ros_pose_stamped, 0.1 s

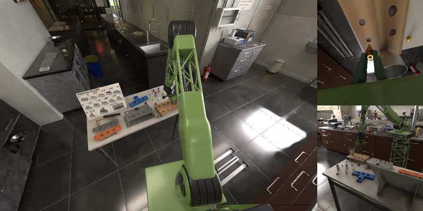R 797 -130 129, 7 -25 -97, 96 28 0, 16. Base. Camera 19 179 938, 68 -13 -72, -19 -98 0
pose: {position: {x: 0.7966, y: -0.1300, z: 0.1285}, orientation: {x: 0.596, y: 0.792, z: -0.077, w: 0.105}}
gripper: {position: 0.0164}
base: {forward: 0.0000, left: 0.0000, turn_left: 0.000}

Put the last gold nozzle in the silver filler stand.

pose: {position: {x: 0.7937, y: -0.1121, z: 0.1734}, orientation: {x: 0.596, y: 0.792, z: -0.078, w: 0.104}}
gripper: {position: 0.0073}
base: {forward: -0.0001, left: -0.0001, turn_left: 0.000}
